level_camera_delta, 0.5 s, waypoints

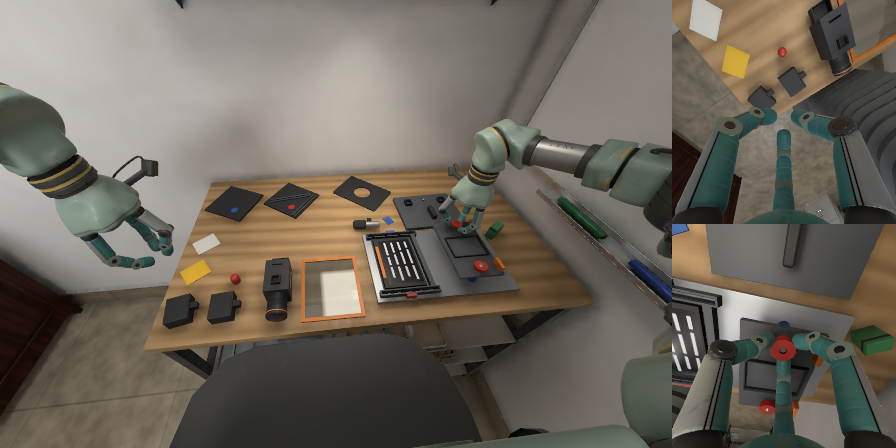R 334 484 470, 0 100 0, 98 0 -21, 23, tips 0 -20 146, 16 10 146, -17 10 146. L -321 345 267, 18 98 2, 98 -18 10, 20, tips 0 18 147, 16 -9 147, -15 -9 147. Base. Head -6 46. Camera 1343, 0 72 70, 100 0 0

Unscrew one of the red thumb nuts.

R499499502501357500486t500509496i490488494m513494494 L500500500500500500499t500500500i500500500m500501500 B500500500 E500499
